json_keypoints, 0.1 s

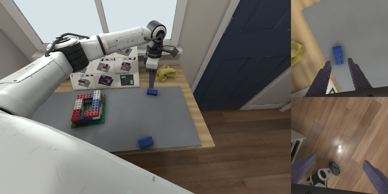R 271 -500 121, 0 0 -100, -71 -71 0, 128. L 569 162 101, -1 0 -100, -98 -18 1, 45. Base. Head 22 51. Camera 141 28 529, 58 24 -78, 38 -93 0
{"right": {"points": [271.1, -499.6, 240.6, 323.6, -447.5, 120.6, 219.1, -552.3, 120.6]}, "left": {"points": [570.4, 161.3, 220.6, 537.1, 155.9, 100.9, 601.5, 167.7, 100.3]}, "base": [0.0, 0.0, 0.000], "head": [0.384, 0.890]}

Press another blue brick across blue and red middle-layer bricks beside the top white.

{"right": {"points": [271.0, -499.5, 240.7, 323.5, -447.3, 120.8, 219.0, -552.1, 120.7]}, "left": {"points": [572.3, 159.7, 218.7, 540.2, 153.5, 98.7, 604.5, 165.7, 98.7]}, "base": [-0.1, 0.0, 0.000], "head": [0.383, 0.890]}
